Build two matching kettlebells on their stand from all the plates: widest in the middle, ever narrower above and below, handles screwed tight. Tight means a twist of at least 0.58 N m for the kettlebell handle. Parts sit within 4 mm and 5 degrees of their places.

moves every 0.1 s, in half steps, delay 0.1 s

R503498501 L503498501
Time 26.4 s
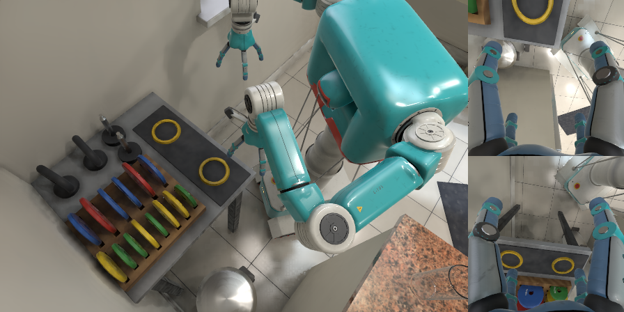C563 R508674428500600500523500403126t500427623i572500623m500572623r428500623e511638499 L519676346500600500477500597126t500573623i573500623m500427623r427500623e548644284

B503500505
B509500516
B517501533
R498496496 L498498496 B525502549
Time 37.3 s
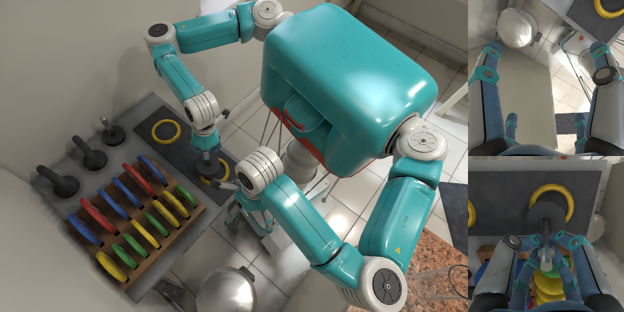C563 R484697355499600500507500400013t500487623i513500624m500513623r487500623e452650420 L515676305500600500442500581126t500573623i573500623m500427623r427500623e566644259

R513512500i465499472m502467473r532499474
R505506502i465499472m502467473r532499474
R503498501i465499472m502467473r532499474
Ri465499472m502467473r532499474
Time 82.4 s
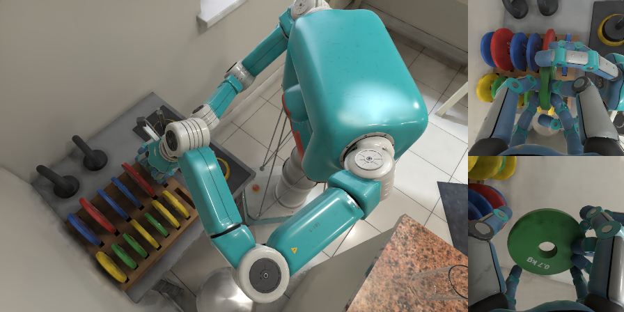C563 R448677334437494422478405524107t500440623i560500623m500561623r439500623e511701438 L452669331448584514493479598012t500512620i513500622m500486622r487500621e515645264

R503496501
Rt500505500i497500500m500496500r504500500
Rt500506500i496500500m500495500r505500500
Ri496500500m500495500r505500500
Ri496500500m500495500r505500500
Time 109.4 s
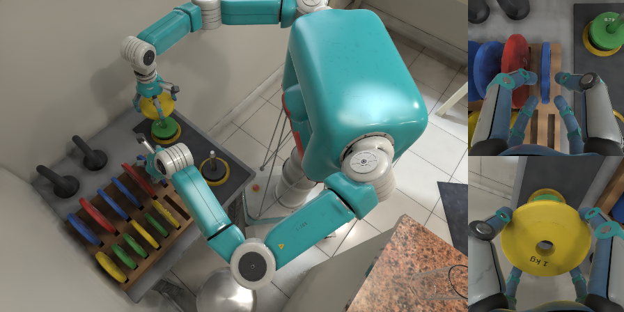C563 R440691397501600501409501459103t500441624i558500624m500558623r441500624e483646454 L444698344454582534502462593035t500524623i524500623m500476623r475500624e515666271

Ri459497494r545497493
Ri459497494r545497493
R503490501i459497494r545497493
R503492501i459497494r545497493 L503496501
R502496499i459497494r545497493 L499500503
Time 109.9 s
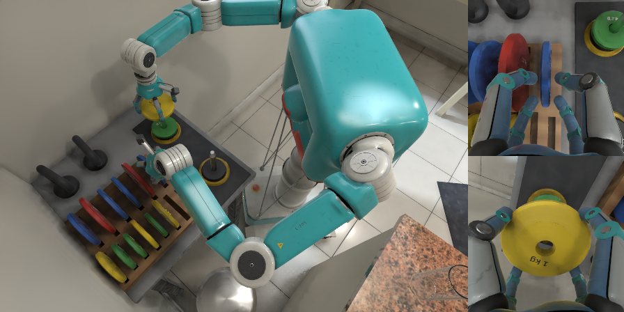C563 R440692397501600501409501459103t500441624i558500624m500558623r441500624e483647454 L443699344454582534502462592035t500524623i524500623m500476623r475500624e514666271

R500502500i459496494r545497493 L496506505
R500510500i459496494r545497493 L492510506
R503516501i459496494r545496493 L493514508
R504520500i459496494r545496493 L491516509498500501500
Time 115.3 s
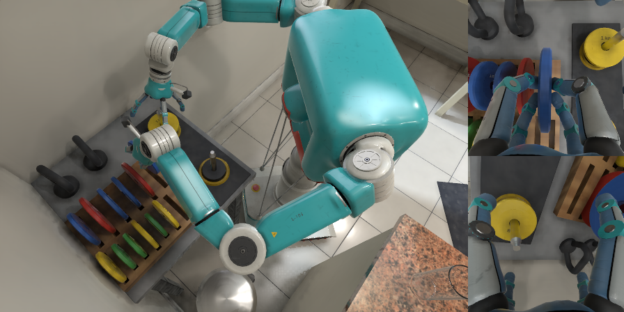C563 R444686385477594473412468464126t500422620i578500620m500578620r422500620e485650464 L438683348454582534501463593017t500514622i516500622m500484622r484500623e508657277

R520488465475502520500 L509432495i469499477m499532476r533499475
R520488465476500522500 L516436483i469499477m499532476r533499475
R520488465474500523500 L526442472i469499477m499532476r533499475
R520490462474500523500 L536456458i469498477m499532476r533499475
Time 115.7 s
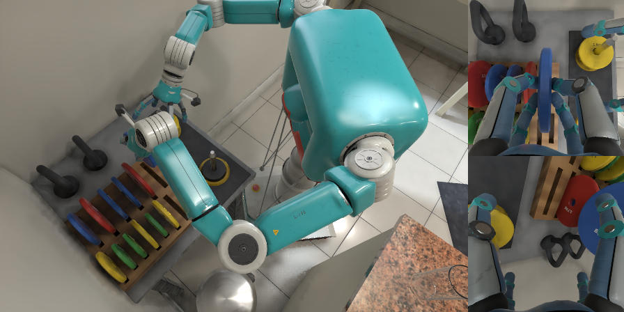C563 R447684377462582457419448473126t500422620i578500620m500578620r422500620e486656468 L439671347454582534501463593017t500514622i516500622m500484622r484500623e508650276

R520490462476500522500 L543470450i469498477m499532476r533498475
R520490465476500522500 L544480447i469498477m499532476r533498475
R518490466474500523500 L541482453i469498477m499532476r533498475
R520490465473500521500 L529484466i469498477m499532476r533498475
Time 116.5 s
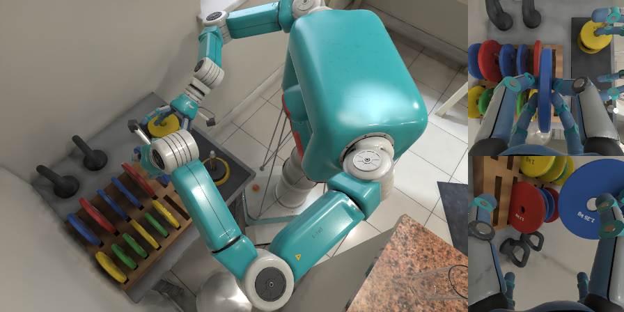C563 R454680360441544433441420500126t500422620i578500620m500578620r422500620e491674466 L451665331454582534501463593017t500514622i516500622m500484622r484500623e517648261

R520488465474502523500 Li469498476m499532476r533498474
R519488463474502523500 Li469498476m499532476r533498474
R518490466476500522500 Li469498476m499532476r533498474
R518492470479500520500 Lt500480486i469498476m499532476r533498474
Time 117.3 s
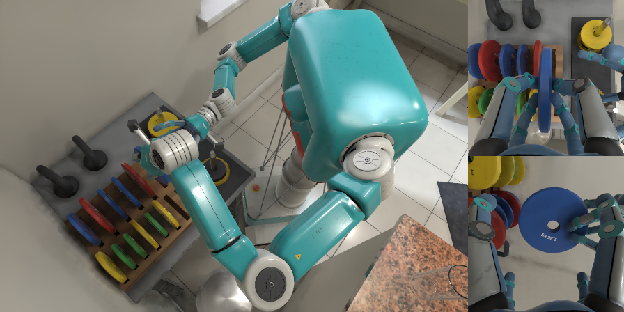C563 R460677346434503425465411528126t500422620i578500620m500578620r422500620e504696454 L451665331454582534501463593017t500514622i516500622m500484622r484500623e517648261

Li469498476m499532476r533498474
Li469498476m499532476r533498474
Li469498476m499532476r533498474
Li469498476m499532476r533498474
Li469498476m499532476r533498474
Li469497476m499532476r533498474
Li469497476m498532476r533498474
Li469497476m498532476r533498474
Li469497477m498532476r533497474
Li469497477m498532476r533497474
Lt500480487i469497477m498532476r533497474
R502494499 Li469497477m498532476r533497474
R496492493 Li469497477m498532476r533497474
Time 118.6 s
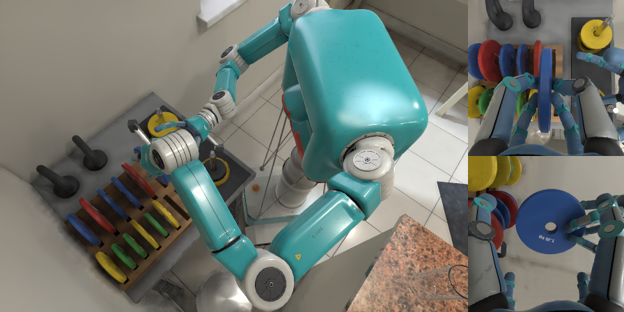C563 R460677346434500425466411530126t500422620i578500620m500578620r422500620e505698453 L451665331454582534501463593017t500514622i516500622m500484622r484500623e517648261

R487488484 Li469497477m498533476r533497474
R480486475498498501500 Li469497477m498533476r533497474
R475486470 Li469497477m498533476r533497474
R476490472 Li469497477m498533476r533497474
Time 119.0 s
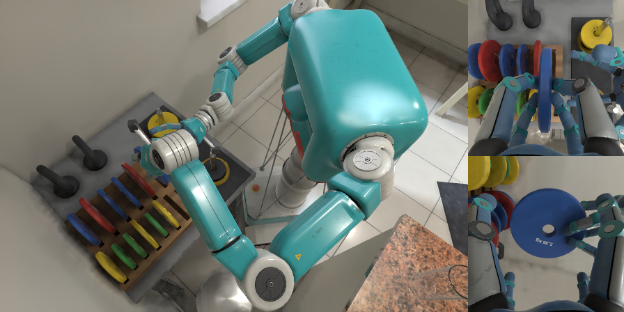C563 R457675342434500425466411530126t500422620i578500620m500578620r422500620e504696450 L451665331454582534501463593017t500514622i516500622m500484622r484500623e517648261

R480492475 Li469497477m498533476r533497474
R482494475e489486476 Li469497477m498533476r533497474
R484496479 Li469497477m498533476r533497474
R486496482 Li469497477m498533476r533497474
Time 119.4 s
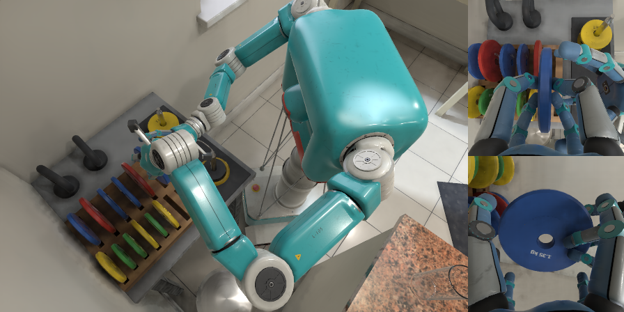C563 R451674336434499425466411530126t500422620i578500620m500578620r422500620e501693444 L451665331454582534501463593017t500514622i516500622m500484622r484500623e517648261

R492496489 Li469497477m498533476r533497474
L507488501i469497476m498533475r533497473
R503496501 Li469497476m498533475r533497473
Li469497476m498533475r533497473
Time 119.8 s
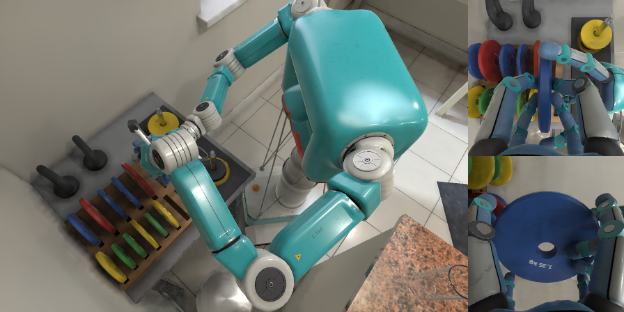C563 R449674333434499425466411530126t500422620i578500620m500578620r422500620e501691441 L451665331454582534501463593017t500514622i516500622m500484622r484500623e517648261

L504490500i469497476m498533475r533497473
Li469497476m498533475r533497473
Li469497476m498533475r533497473
Rt500504503i495500503m500496502r503500502 Li469497476m498533475r534497473
Li469497477m498533475r534497473
Ri495500502r504500502 Li469497477m498533475r534497473
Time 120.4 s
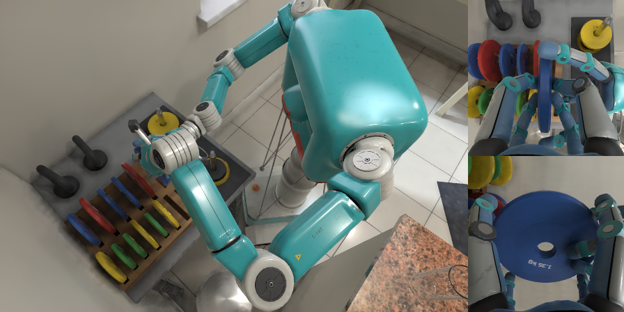C563 R449674333434499425466411530126t500424621i576500621m500577621r423500621e501691441 L451665332454582534501463593017t500514622i516500622m500484622r484500623e517648261

Rt500503501i494500501m500497502r504500502 Li469497476m498533475r534497473
Rt500503501r504500502 Li469497476m498533475r534497473
Rt500503500i495500500m500495501 Li469497477m498533475r534497473
Rt500503500i500500501r506500500 Lt499481488i469497477m498533475r534497473
Rt500503500i501500500m500494500r505500500 Li469497477m498533475r534497473
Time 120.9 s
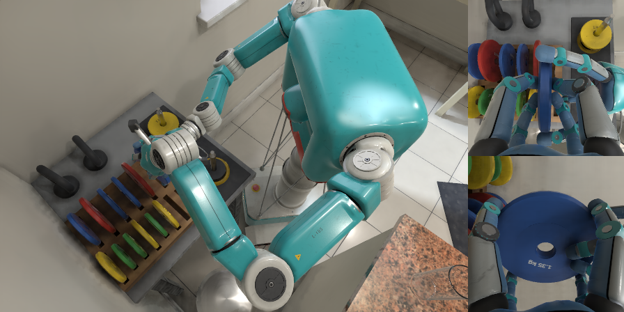C563 R449674333434499425466411530126t500429623i570500623m500571623r428500623e501691441 L451665332454582534501463593017t500514622i516500622m500484622r484500623e517648261

Rt500499500m500495500r504500499 Li469497477m498533475r534497473
Rt500499500m500495500r499500500 Li469497477m498533475r534497473
Rt500511503i483500504m500485503r516500503 Li469497477m498533475r534497473
Rt500524504i465500504m500468503r534500503 Li469497477m498533475r534497473
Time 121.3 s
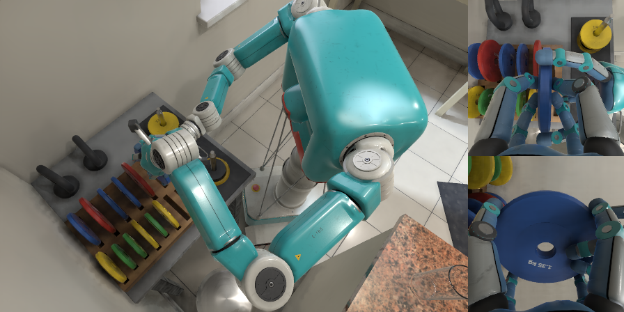C563 R449674333434499425466411530123t500430623i570500623m500566623r433500623e501691441 L451665332454582534501463593017t500514622i516500622m500484622r484500623e517648261

Rt500534503i452500501m500453499r548500499 Li469497477m498533475r534497473
L503494501t500490495i483498491m499519490r519498489
Lt500501500i499500500m500501500r501500500
Lt500501500i501500500m500499500r499500500
Lt500502500i502500500m500498500r497500500
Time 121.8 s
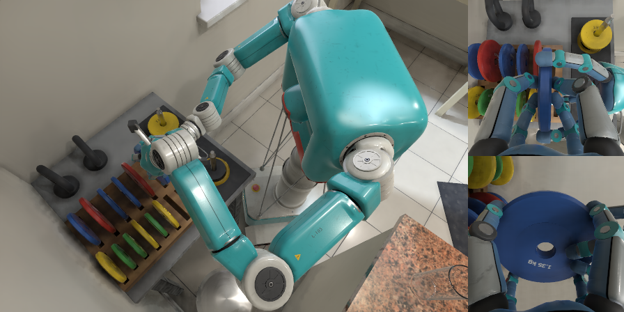C563 R449675333434500425466411530120t500431623i568500624m500565624r435500624e501692441 L451665332454582534501462593020t500516623i517500623m500482623r483500623e517648261

Lt500502499i503500499m500498499r498500499
Lm500498499
Lt500501499
Lr499500500
hold
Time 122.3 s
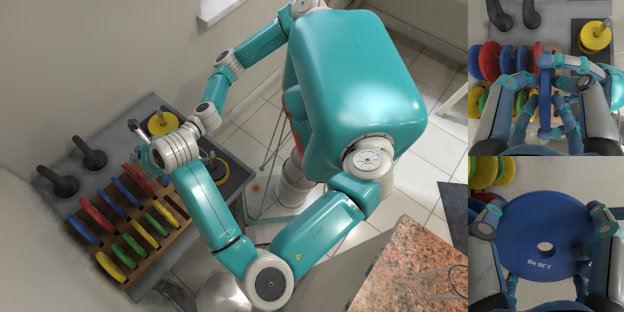C563 R449675333434500425466411530120t500431623i567500624m500564624r435500624e501692441 L451664332453582534502462593025t500518622i520500622m500480622r481500623e517648261

Li499500500
L506494499t500501501i500500501m500500501r499500501
L509488495r499500501
L514478492t500502501i501500500r499500500
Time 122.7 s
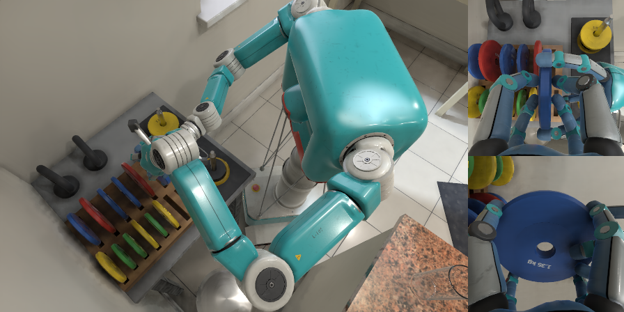C563 R449675333434500425466411530120t500431623i567500624m500564624r435500624e501692441 L451664331454582534501463593027t500519622i520500623m500479623r480500623e517648261

L519470490i501500500m500499500
L520464487
L521464484t500501500r499500500
L523460483t500504500i503500500m500497500r497500500
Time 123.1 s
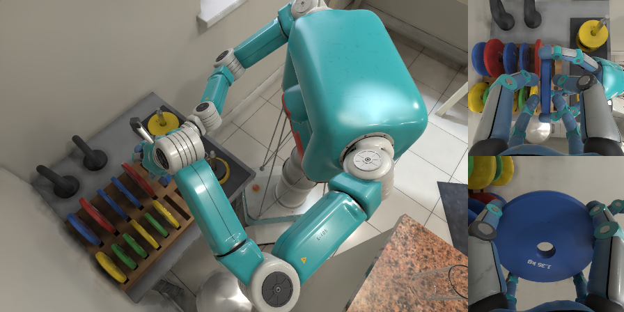C563 R449675333434499425466411530120t500431623i567500624m500564624r435500624e501692441 L454659329454582534501462593029t500521623i521500623m500479623r479500623e519645259

L526456484
R504492503 L525458487
R504492507504500498500 L519470490
R501494515508500494500 L512480493
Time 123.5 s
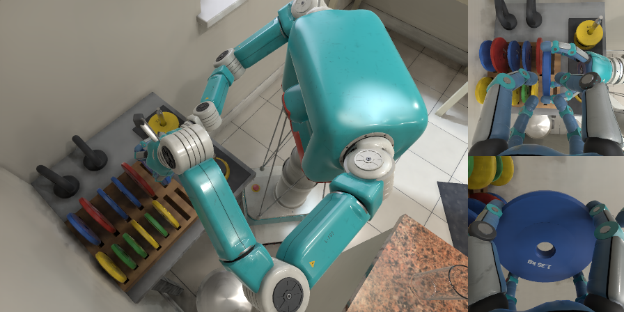C563 R449675334434500425466411530120t500431623i567500624m500564624r435500624e501692441 L459651325454582534501463593035t500524623i523500623m500476623r476500623e522641256

R499494523512500489500
R498494530518500486500
R496494539521500484500
R496494543524500481500t500533503i455500501m499456498e462432543
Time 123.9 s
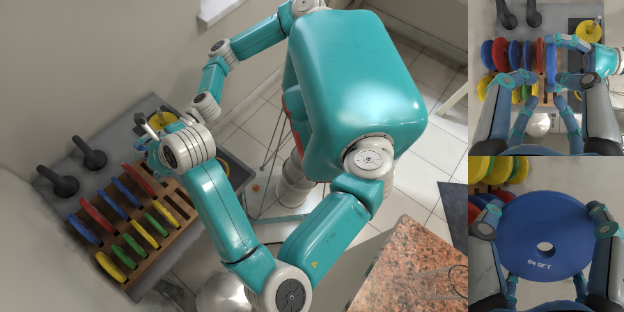C563 R448676339435514425458411520120t500431623i567500624m500564624r434500624e496686447 L459649325454582534501463593035t500524623i524500623m500476623r476500623e522640256

R496496543524498478500
R496494543523498479500
R496496543524500481500m499456498
R496496543524500481500m499456498
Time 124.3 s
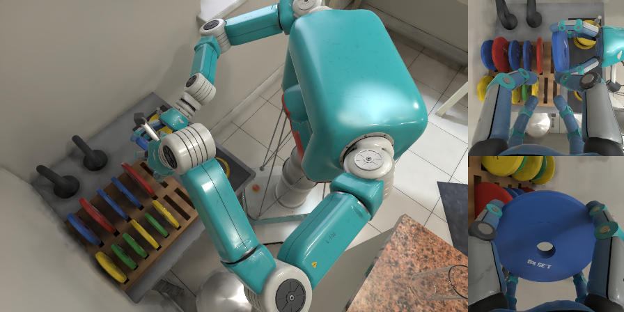C563 R447678348440538430444417503120t500431623i567500624m500564624r434500624e489672455 L459650325454582534501463593035t500524623i524500623m500476623r476500623e522640256

R496496543525500480500m499456498
R497494545525500480500m499456498
R497494545524500481500m498456498
R497496545524500481500m498456498 L501500502
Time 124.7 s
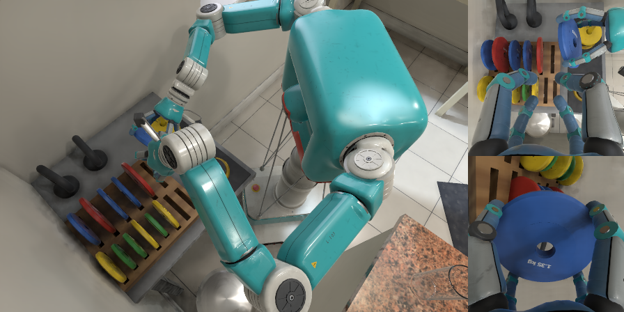C563 R445679358447559439432428488120t500431623i567500624m500564624r434500624e486661460 L459650325454582534501463593035t500524623i524500623m500476623r476500623e522640256

R497498545525500480500m498456498e493454513 L496506502
R495498546524500478500m498456498 L490520503
R496500548523500479500m498456498 L480534506502500499500
R496498548524500481500m498456498 L474546507
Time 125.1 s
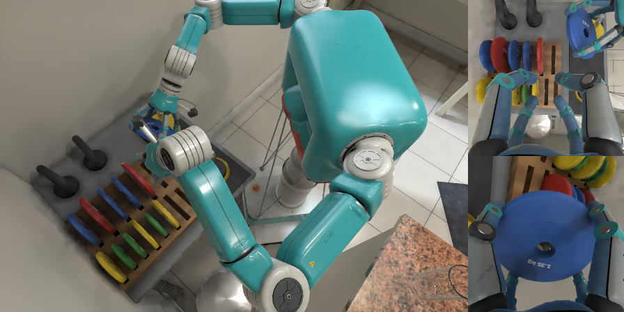C563 R444682368459577451422443476120t500431623i567500624m500564624r434500624e485652462 L457653325454582534501462593035t500524623i524500623m500476623r476500623e522642256

R496500548525500480500m498456498r547499498 L470552507502502499500
R495500546525500480500m498456498r547499498 L467556506
R496502548524500481500m498456498r547499498 L465556507503502501500
R496502548524500481500m498456498r547499498 L466554509503502501500
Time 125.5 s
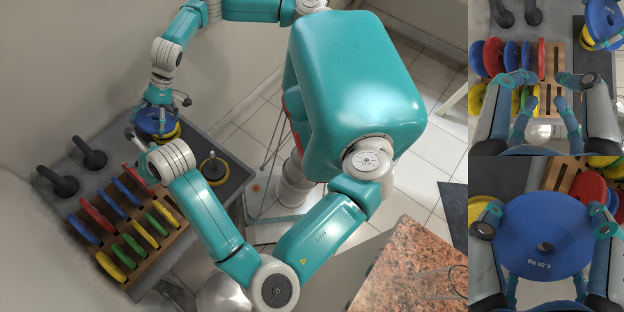C563 R442685378472590467414461467120t500431623i567500624m500564624r434500624e484647462 L450666327455582536502461592035t500524623i524500623m500476623r476500623e520648259

R498500547525500480500m498456498r547499498 L469554510502502499500
R498500547524500478500m498455498r547499498 L468556508
R496500548524500478500m497455498r547499498 L471556509502500499500
R495502546524500481500m497455498r547499498 L473552512
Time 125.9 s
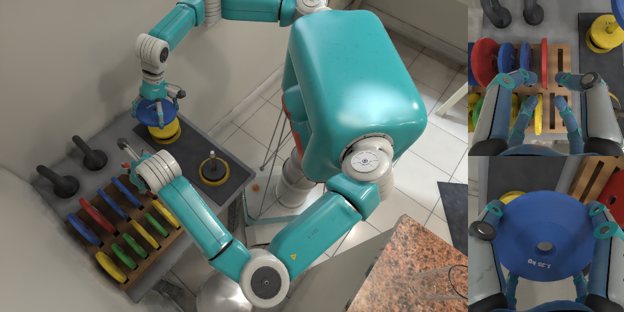C563 R441687389487598484410482461120t500431623i567500624m500564624r434500624e484644460 L442679329456582537503460592035t500524623i524500623m500476623r476500623e517655262

R498500539521500484500m497455498r547499498 L475550513
R500502530516500487500m497455498r547499498 L479550516
R501504520511500492500m497455498r547499498e499492489 L483548518
R501510511t499533502m497455498r547499498 L487538514
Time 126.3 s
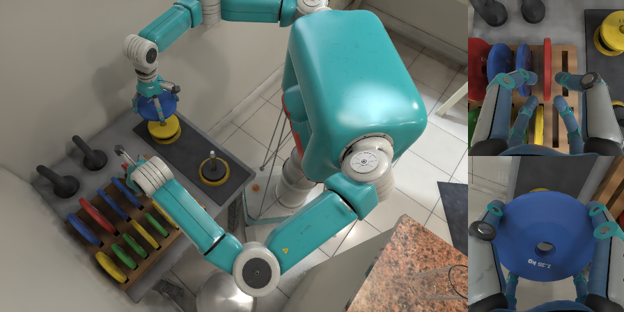C563 R440690397498600498409498459120t500431623i567500624m500565624r434500624e483643457 L436691332457582538503459591035t500524623i524500623m500476623r476500623e515661267

R502508504502500499500m497455498 L493524508
R503504501i456499501m497455498 L497510506
R504496500m497455498 L502502504
Rt499533503m497455498
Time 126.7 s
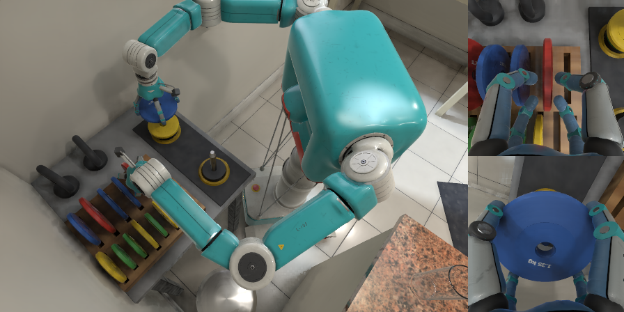C563 R440694397500600500409500459119t500432623i567500624m500565624r434500624e483644456 L434696334457582538503459591035t500524623i524500623m500476623r476500623e514664270

Rt499533503m497455498
Rt499533503m497455498
R502490499m497455498 L501500502500502500500
R499494498t499533503m497455498 L500506504
R499502498t499533503m496455498 L498512508
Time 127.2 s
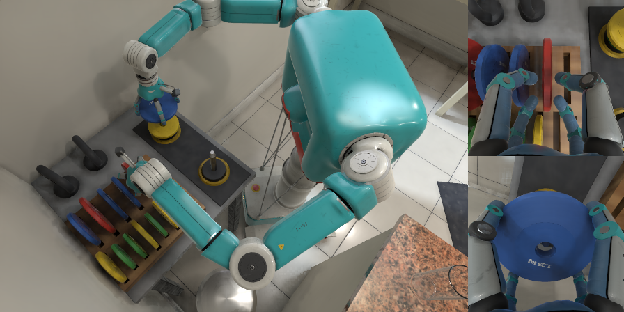C563 R440695397500600500409500459119t500432623i567500624m500565624r434500624e483644456 L434697334457582538503459591035t500524623i524500623m500476623r476500623e514664270

R502508499t499533503m496455498 L493516513
R503512501t499533503m496455498 L491520514
R503514501t499533503m496455498 L490520512
R503518501t499533503m496455498 L492518511
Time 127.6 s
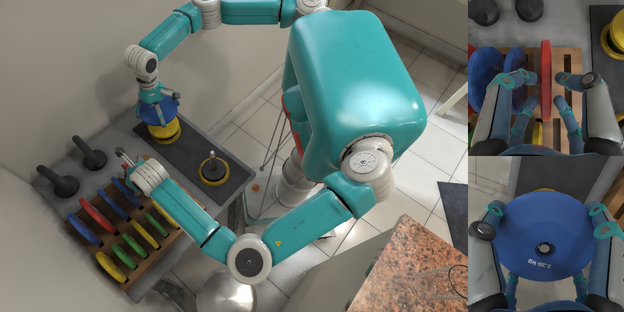C563 R439699397500600500409500459119t500432623i567500624m500565624r434500624e483646455 L432701336457582538503459591035t500524623i524500623m500476623r476500623e513666273

R504524498t499533503m496455498 L494514510
R502526499t499533503m496455498 L497508506
R503530501t499534503m496455498 L499502503
R503526501t499534503m496455498
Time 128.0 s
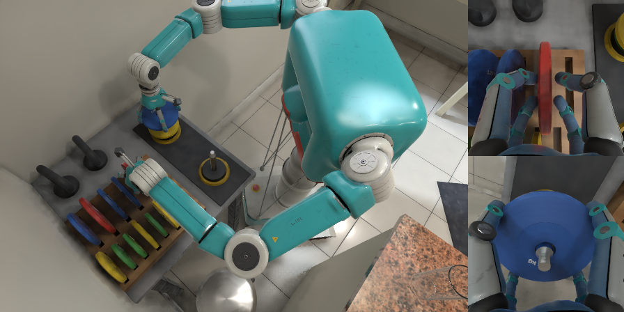C563 R439706397500600500409500459119t500431623i567500624m500565624r434500624e484651455 L430705338457582538503459591035t500524623i524500623m500476623r476500623e512668276

R504520500t499533503m496455498
R502510499t499533503m496455498
R502502499t499533503m496455498
R503496501t499534503m496455498
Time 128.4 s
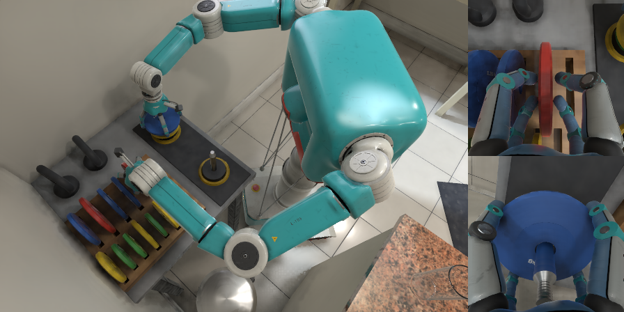C563 R439713397500600500409500459119t500432623i567500624m500565624r434500624e484655454 L430705338457582538503459591035t500524623i524500623m500476623r476500623e511668276

Rt499534503i457500501m496455498
Rt499534502m496455498
Rt499534502m496455498
Rt499534502m496455498
Rt499517504i478500504m498477503r524500503 Lt500496500i496500500m500505500r505500500
Rt500499500i500500501m500500501r500500501
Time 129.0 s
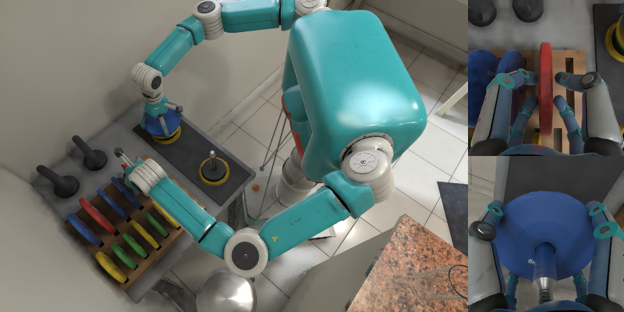C563 R439714397500600500409500459119t500432623i567500624m500565624r434500624e484655454 L429705338457582538503459591035t500524623i524500623m500476623r476500623e511668276

Rt500499500i501500500m500501500r499500500 Lt500496500i496500500m500505500
Rt500498500i502500500m500502500r498500500 Lt500496500i496500500m500505500r505500500
Rt500493498i507500497m500508498r493500498 Lt500496500i496500500m500505500r505500500
Rt500486493i516500492m500517493r484500493 Lt500496500i495500500m500505500r505500500
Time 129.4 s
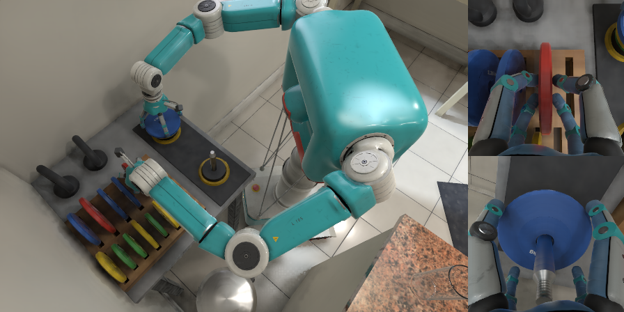C563 R439713397499600499409499459124t500429623i569500624m500567624r433500624e484654455 L430705338457582538503459591024t500519623i519500623m500481623r482500623e511667276

Rt500485492i515500492m500517492r483500492 Lt500496500i500500501m500500499r500500499
Ri511500493m500513493 Lt500492496i487500494m500514493r513500493
Rr494500496 Lt500483490i474500484m500527483r526500484
R502498499t500499499 Lt500477484i466500474m500535474r534500475
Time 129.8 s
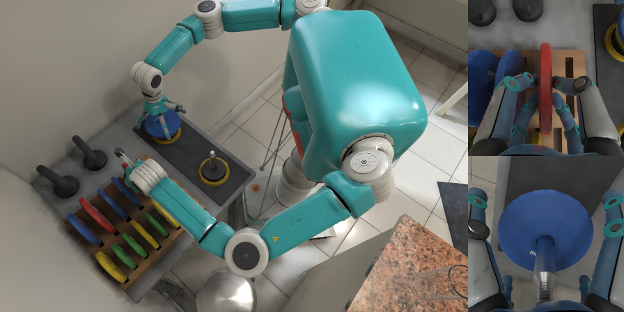C563 R439713397500600500409499459126t500414615i584500616m500584616r416500617e484655454 L430705338457582538503459591019t500516623i517500623m500483623r484500622e511668276

Rt500501500r499500499 Li468500476
Rr499500499 Lt500479486
Lm500533475r532500476
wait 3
R503488501 L503490501
R503476501 L503482501
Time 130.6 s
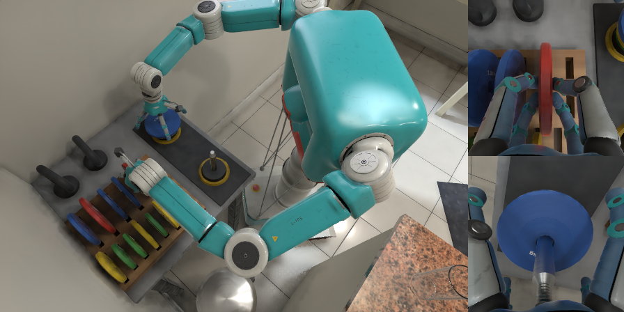C563 R439713397500600500409500459126t500414615i586500615m500586615r414500615e484655454 L430705338457582538503460591017t500514622i516500622m500484623r484500622e511667276

R502456499 L503472501
R503438501e496464502 L503462501
R505416502 L501454502e499488498
R506406499498500501500 L503452501
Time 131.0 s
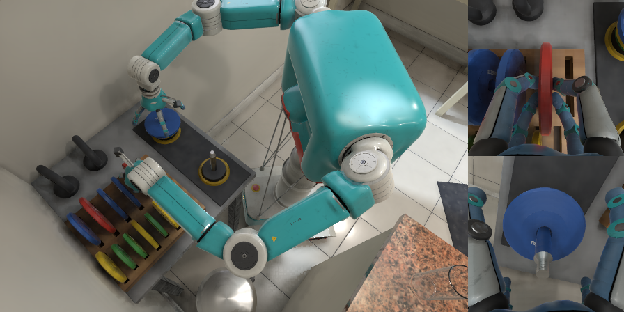C563 R439705397500600500409500459126t500414615i586500615m500586615r414500615e484650455 L430704338458583537503460592017t500514622i515500622m500484623r484500622e511666276

R510422488492500506500 L506450499
R512444480486500512500 L504446498
R518464474480500518500 L505436502
R519480472476502519500 L507434501
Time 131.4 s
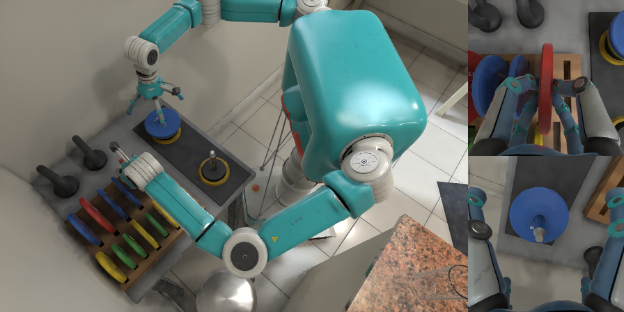C563 R440690394495600494409493459126t500414615i586500615m500586615r414500615e483643458 L429696338457582538503460591014t500512621i514500622m500485623r485500622e510663276

R519488467475502520500 L503426501
R520488465476500522500 L504426498
R521488466476500522500 L504424498
R521488466476500522500 L505426497
